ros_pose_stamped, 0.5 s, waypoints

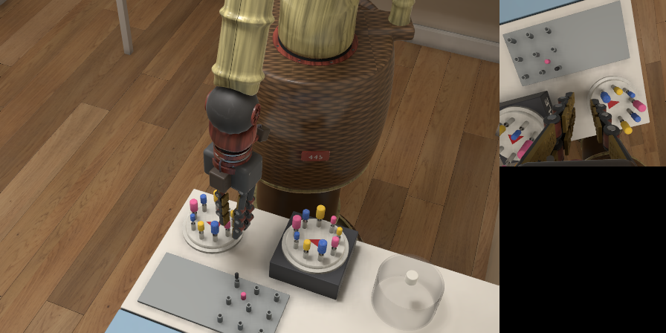R 417 -180 112, 0 -1 -100, -59 -81 0, 25. Camera 1174 -182 1058, -69 3 -73, 3 100 1
pose: {position: {x: 0.4166, y: -0.1803, z: 0.1120}, orientation: {x: 0.952, y: -0.307, z: 0.002, w: 0.003}}
gripper: {position: 0.0254}

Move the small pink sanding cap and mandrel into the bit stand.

pose: {position: {x: 0.5162, y: -0.1534, z: 0.1030}, orientation: {x: 0.975, y: -0.223, z: 0.000, w: 0.000}}
gripper: {position: 0.0392}
